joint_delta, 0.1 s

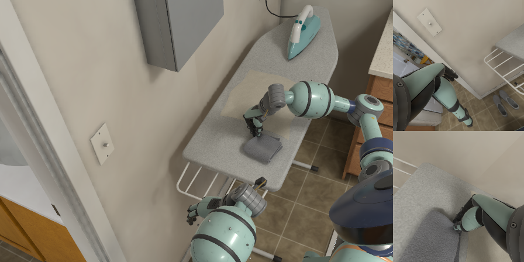R joints 47 72 -31 114 64 -93 47, 489 -411 920, -18 5 -98, 94 -28 -19, 0, tips 15 41 125, 22 53 126, 2 50 126, -12 47 122. L joints 122 32 -90 126 -95 90 -85, 427 52 1061, 0 0 -100, -100 0 0, 96, tips 15 12 123, 21 -106 124, 4 -106 125, -13 -107 122. Torso joints 303. Camera 117 577 2097, 36 -57 -74, -89 -45 -8

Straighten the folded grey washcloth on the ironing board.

R528478496473520449499500t504535482i497477489m503490495r500500500
